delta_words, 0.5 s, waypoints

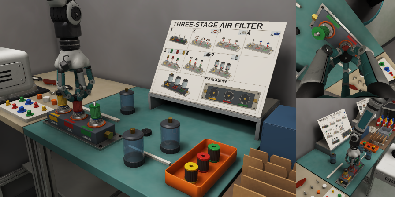R -239 266 796, 0 100 -1, -64 0 77, 29, tips 0 -22 146, 21 -8 146, 14 18 146, -13 18 146, -21 -7 146. Base. Camera 391, -1 33 94, 100 3 0

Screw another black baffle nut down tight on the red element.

R right 0 cw 60 close 15t500512494i482506490m489487491r510485490l517505490 B500500500
